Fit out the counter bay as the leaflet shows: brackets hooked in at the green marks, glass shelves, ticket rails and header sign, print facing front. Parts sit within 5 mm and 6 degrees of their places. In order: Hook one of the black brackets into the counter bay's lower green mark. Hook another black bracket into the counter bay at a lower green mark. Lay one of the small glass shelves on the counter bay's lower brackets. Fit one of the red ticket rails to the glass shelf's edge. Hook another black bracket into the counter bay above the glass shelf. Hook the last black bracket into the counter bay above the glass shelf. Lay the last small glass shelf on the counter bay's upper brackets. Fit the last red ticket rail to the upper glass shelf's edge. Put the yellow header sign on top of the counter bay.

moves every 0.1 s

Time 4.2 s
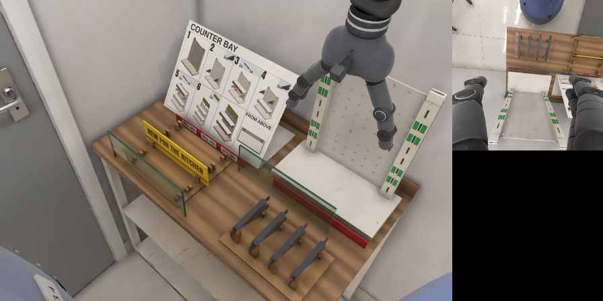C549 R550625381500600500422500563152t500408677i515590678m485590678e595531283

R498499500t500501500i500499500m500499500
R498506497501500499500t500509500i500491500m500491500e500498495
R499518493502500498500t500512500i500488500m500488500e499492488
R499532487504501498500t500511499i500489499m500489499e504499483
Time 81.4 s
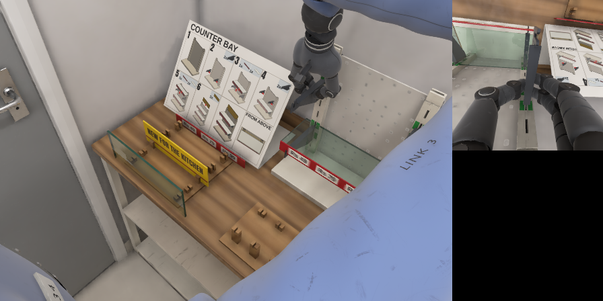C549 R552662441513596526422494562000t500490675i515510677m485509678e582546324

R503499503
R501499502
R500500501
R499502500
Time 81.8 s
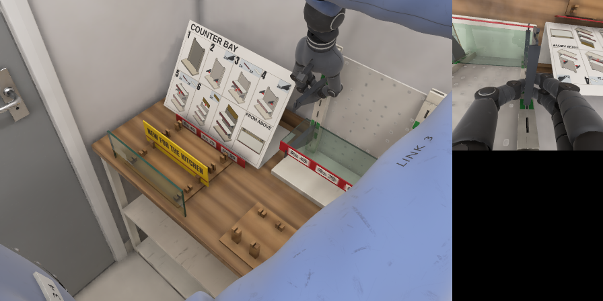C549 R554662442513596526422494562000t500490675i515510677m485510678e581546324

R498503500
R498504500
R498503500
R498502500
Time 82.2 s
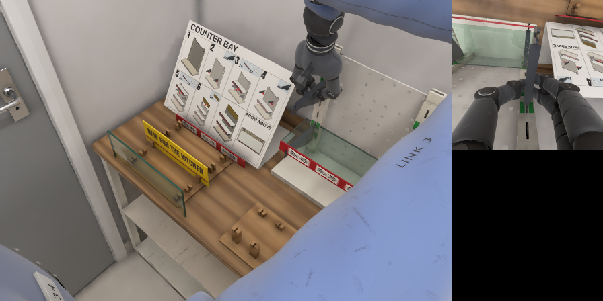C549 R554664443513595527422494562000t500490675i515510677m485509678e582547325

R498503499
R498504500
hold
hold
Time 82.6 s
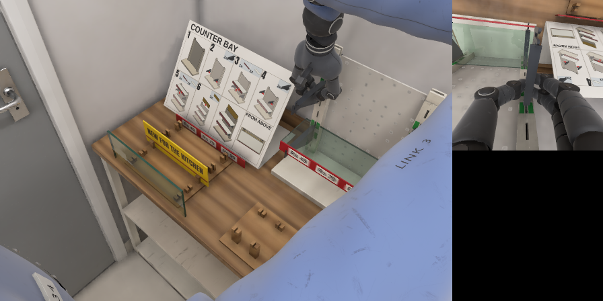C549 R553664443514595527422493562000t500490675i515510677m485509677e582547325

hold
R499499500500500500500
hold
hold
hold
R498498500
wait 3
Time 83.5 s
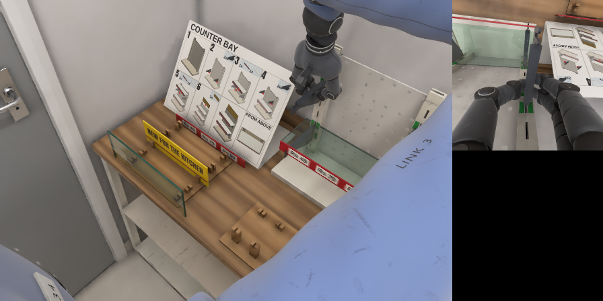C549 R553664443514595527422493563000t500490675i515510678m485509678e582547325

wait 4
Rt500514494i500487495m500487495
Rt500505498i500495498m500495498
Rt500499500i500501500m500501500
Rt500498500i500502500m500502500
Rt500497500i500503500m500503500
Rt500497500i500504500m500504500
Rt500494500i500505500m500506500
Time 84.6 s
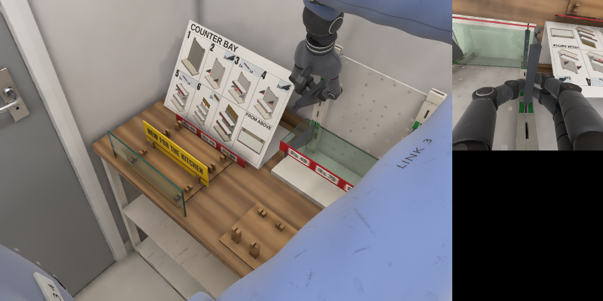C549 R553664443513595527422493562004t500486676i515513678m485513678e582547325

Ri500505500
Rm500504500
Rt500498500
Rt500499501
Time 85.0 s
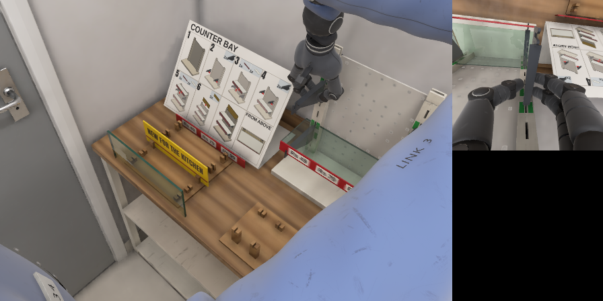C549 R553664443513595527422493562015t500481676i515518678m485518678e582547325

R498491498t500499501
R496481496499500500500
R490473495499498500500
R482472495498495500500
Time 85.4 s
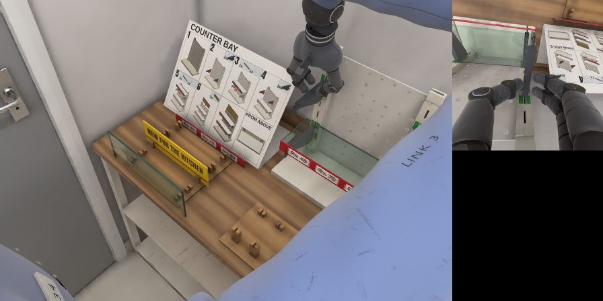C549 R551656441513596526421494561016t500480677i515518678m485518678e581544323

R472473494498490499500e491482501
R462476494497485499500e488481503
R456480492496483499500e487484506
R455484492495482500500e487488508
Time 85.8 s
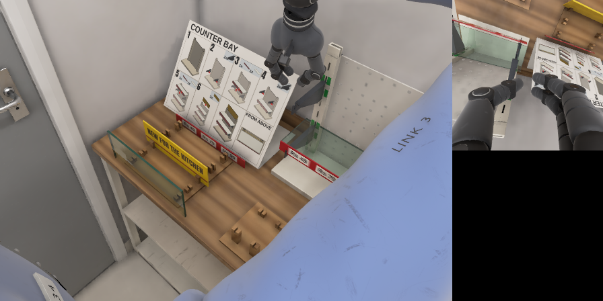C549 R535647438509597525410497543016t500480677i515518678m485518678e577536323

R454491493495482500500e487491511
R453499494496482500500e486495515
R452506493496481500500
R453510492496481500500
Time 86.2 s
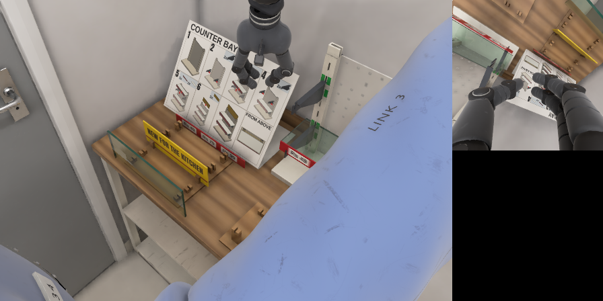C549 R516648434504598521402500517016t500480677i515518678m485518678e571532328

R453516491495482500500
R453521491496482500500
R454525492496482500500e483509524
R456525493496482499500
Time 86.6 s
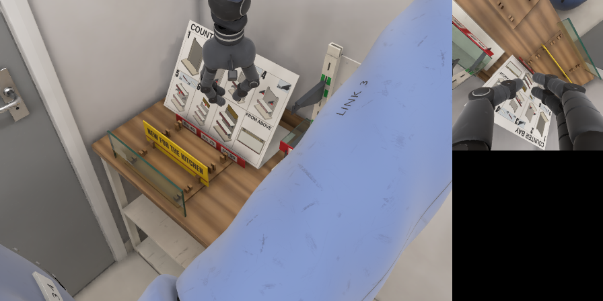C549 R497657430500599515400501491016t500480677i515518678m485518678e564534337

R455523494496481499500
R454522493496481500500
R453521492496482500500
R454521492496482500500e474510526
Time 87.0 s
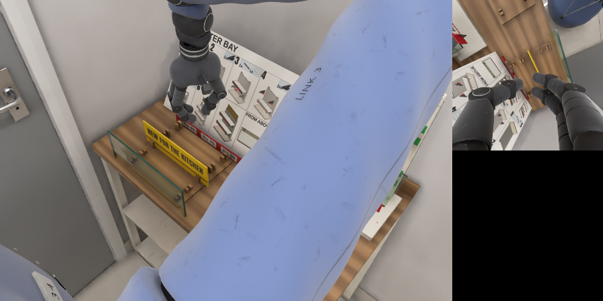C549 R479667426498600509407501464016t500480677i515518678m485518678e554538348

R453522492496482500500e471509526
R452522492496482500500
R451523492496482500500
R451523493496482500500
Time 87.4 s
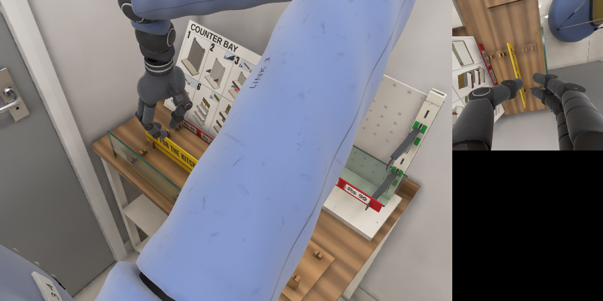C549 R459677423497600502419499441016t500480677i515518678m485518678e540542359

R453523492497483500500
R458522492497484499500e465512523
R469524494498488500500e472513518
R480524497498493500500
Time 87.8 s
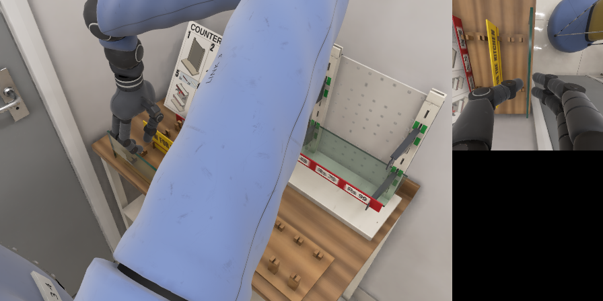C549 R444687420498600497433497426016t500480677i515518678m485518678e525547368

R492520498499497500500
R498515499
R500508499
hold
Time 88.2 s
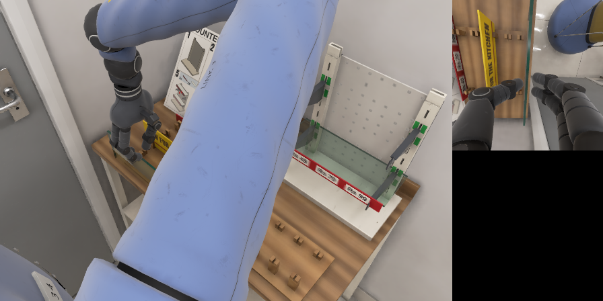C549 R442693419498600496434496425016t500480677i515518678m485518678e523551371

hold
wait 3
R500499499
hold
R500499499
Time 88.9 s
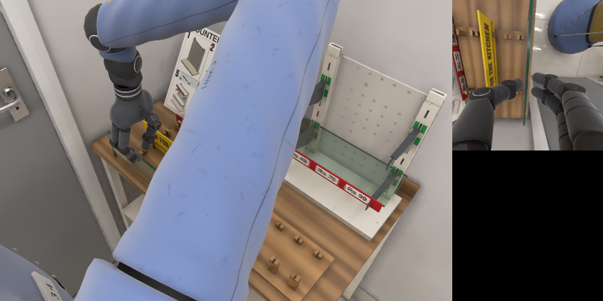C549 R443693419498600497434496425016t500480677i515518678m485518678e523551371

hold
hold
R500509499
R500519499501499500500
R500524499
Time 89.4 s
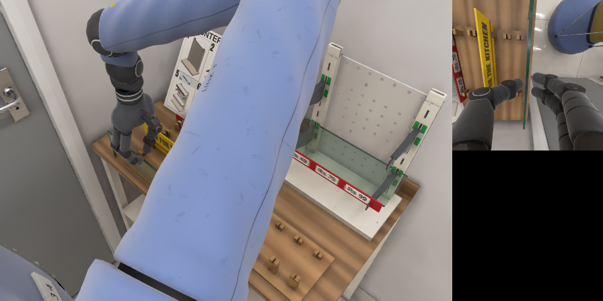C549 R443697419498600497434496425016t500480677i515518678m485518678e523554371

R500523500
R500520499
R499514499
R499507498
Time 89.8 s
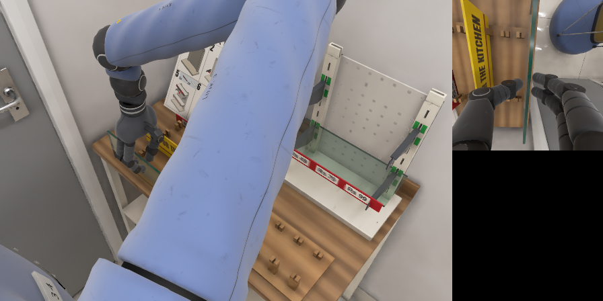C549 R443706419498600497435496424016t500480677i515518678m485518678e523561373

hold
hold
hold
Rt500505500i500495500m500496500
hold
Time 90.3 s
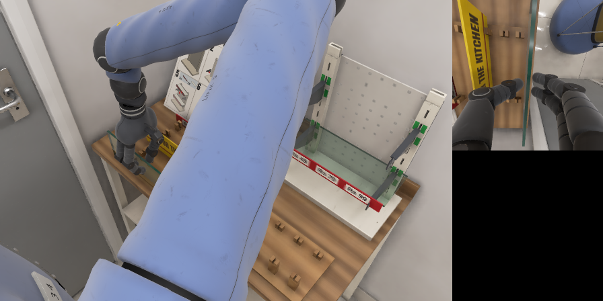C549 R443706419498600497435497424014t500481677i515518678m485518678e523561373

Rt500506500m500496500
Rt500505500i500495500m500495500
Rt500505500i500495500
Rt500501500i500499500m500495500
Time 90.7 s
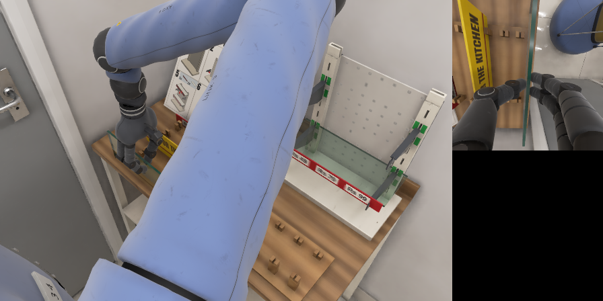C549 R443706419498600497435497424003t500487677i515512679m485513678e523561373

Rt500505498i500497499m500498499
Rt500513494i500491496m500492496
Rt500520489i500485493m500487493
Rt500521489i500484492m500485493
R499492499501500500500i500484493e502494498
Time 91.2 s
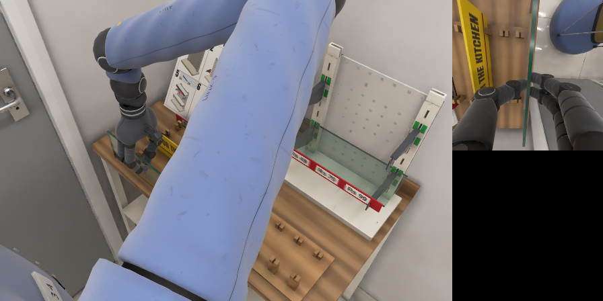C549 R443706419498600497435497424000t500489676i515512678m485512677e523561373

R498480499m500485494e500484496
R500467499502500499500
R504458498503501497500
R515455497504501496500
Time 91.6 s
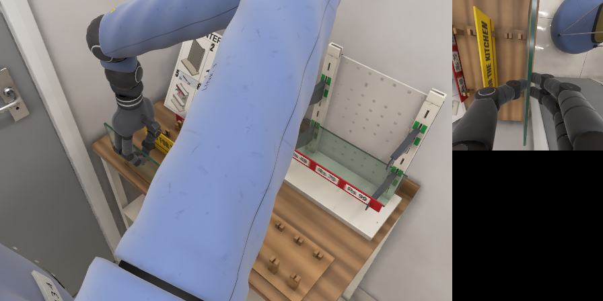C549 R443696419500600500434500425000t500489676i515512678m485512678e523552371

R529458496505500495500
R539463494506500495500e520465476
R543465492506500494500e521465474
R544465491506500494500e521468473
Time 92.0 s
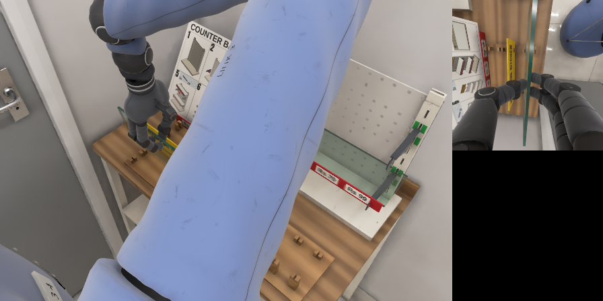C549 R459680417507599509435511425000t500489676i515512678m485512678e531537361

R544465492507500493500e520469472
R544465493507500493500e518469471
R543465492506500493500e517470470
R542464493506500493500e517471468
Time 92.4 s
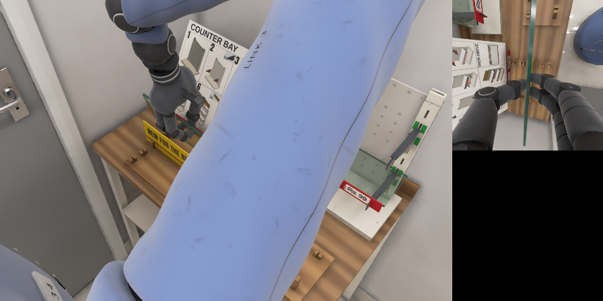C549 R478666415515597519436524427000t500489676i515512678m485512678e540523349

R540463494506500494500e515472468
R540462495507501493500e514473468
R541463494507501493500e515475467
R542465493507500493500e516478465
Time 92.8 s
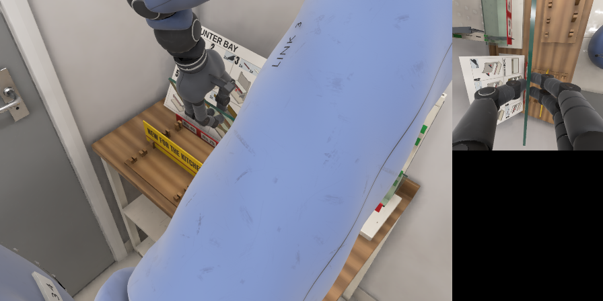C549 R496652413524593528438537430000t500489676i515512678m485512678e547512334

R545465492507500493500e517480463
R545466493507500493500e517482463
R543466495506500493500e516484464
R542466495507500493500e515486464
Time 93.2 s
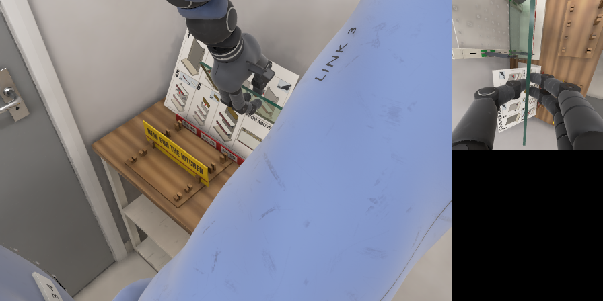C549 R513640411530588537442548434000t500489676i515512678m485512678e555503319

R543468493507500493500e516489463
R545472491508500492500e518493464
R548479491508501492500e520498466
R549487492509501492500e523504470
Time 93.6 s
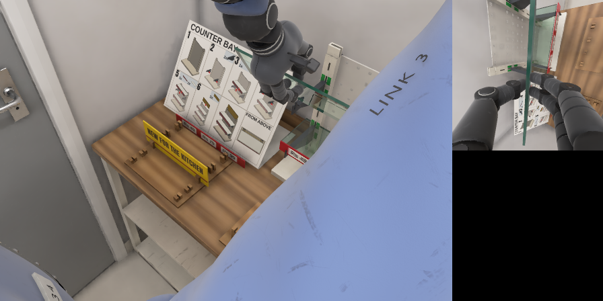C549 R536627409539579546448561440000t500489676i515512678m485512678e563500303

R550495492509500492500i500484493m500484493e525510473
R549502493508500492500e527516477
R547507494508500492500e530524480
R541511501506500494500e537539486
